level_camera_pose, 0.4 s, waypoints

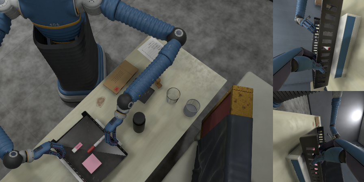R -403 1386 199, 60 77 -23, 56 -19 81, 4, tips 15 34 144, 23 54 142, 5 53 142, -11 53 138. L -109 1390 279, 18 77 -62, 86 19 48, 2, tips 14 -38 143, 22 -57 142, 6 -55 142, -10 -54 138. Camera 1486, 0 93 38, 100 0 0
R399846300560577477556481581004t500500500i500500500m500500500r500500500 L473848320518577438586519548002t500500500i500500500m500500500r500500500

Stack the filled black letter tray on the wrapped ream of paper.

R399842300560577476556481581021t500489501i500509500m500508500r500508500 L472843321518577438586519548022t500515502i500491500m500492500r500492500
